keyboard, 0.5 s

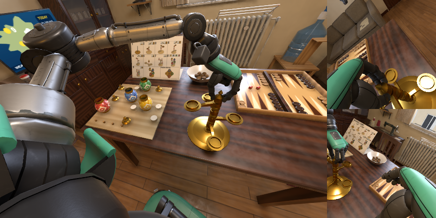R 434 129 133, -36 92 13, -12 -19 98, 96, tips 15 -12 123, 21 106 124, 4 106 125, -13 107 122, -28 104 102. L 159 254 281, -1 100 1, -98 -1 19, 18, tips 15 -29 124, 23 -62 125, 6 -63 125, -10 -43 56, -22 -42 51. Base. Head 35 37. Camera 475, -8 72 69, 99 11 0

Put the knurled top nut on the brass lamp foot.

L> a1 e42 x15 thumb -1 1 0
